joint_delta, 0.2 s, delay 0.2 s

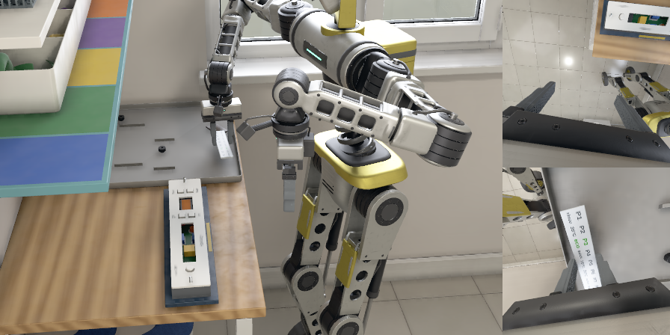R joints 81 89 -122 135 59 -63 -23, 232 -323 50, 0 1 -100, 98 -21 0, 35. L joints 109 80 -88 111 -79 108 -172, 358 380 319, 0 0 -100, -42 -91 0, 110. Torso joints 480. Base. Camera 894 1469 1075, -33 -80 -51, -92 39 -1

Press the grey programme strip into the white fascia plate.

R504499506502508492499466 B500500500
